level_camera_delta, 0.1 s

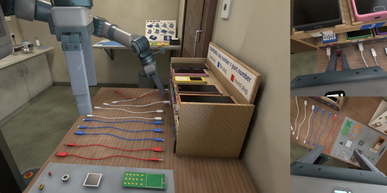R -124 163 345, 0 100 0, 18 0 -98, 128. L 90 383 820, 44 90 -3, -8 0 -100, 15. Camera 416, 0 45 89, 100 0 0

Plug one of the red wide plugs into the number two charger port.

R500500500500500500500 L500499499500500500485
